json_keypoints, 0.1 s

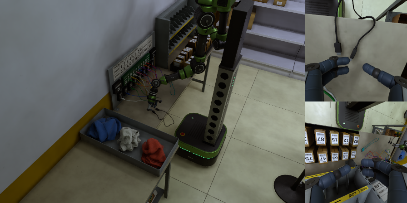R 299 -322 367, 10 46 -88, -24 87 43, 22, tips 0 -20 130, 12 18 131, -12 19 130. L 330 466 48, 1 -3 -100, -1 100 -3, 27, tips 0 22 130, 12 -22 131, -12 -22 131. Base. Camera -399 1796 1490, 36 -65 -67, -87 -48 1
{"right": {"points": [286.4, -377.1, 472.5, 304.1, -340.0, 357.9, 294.0, -303.7, 375.7], "thumb": [0.0, -20.0, 129.5], "index": [11.5, 18.4, 130.6], "middle": [-11.5, 19.1, 130.4]}, "left": {"points": [329.2, 469.2, 167.5, 329.7, 489.2, 46.8, 330.1, 442.4, 48.2], "thumb": [0.0, 22.3, 129.5], "index": [11.5, -21.6, 130.9], "middle": [-11.5, -21.7, 131.0]}, "base": [0.0, 0.0, 0.000]}

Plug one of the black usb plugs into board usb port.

{"right": {"points": [286.4, -377.0, 472.6, 304.1, -339.9, 357.9, 294.1, -303.7, 375.6], "thumb": [0.0, -20.2, 129.6], "index": [11.5, 18.7, 130.7], "middle": [-11.5, 19.2, 130.5]}, "left": {"points": [313.2, 446.0, 179.9, 318.1, 466.3, 59.4, 320.9, 419.3, 60.8], "thumb": [0.0, 23.1, 128.8], "index": [11.5, -21.4, 130.9], "middle": [-11.5, -22.2, 131.0]}, "base": [0.2, 0.0, 0.000]}
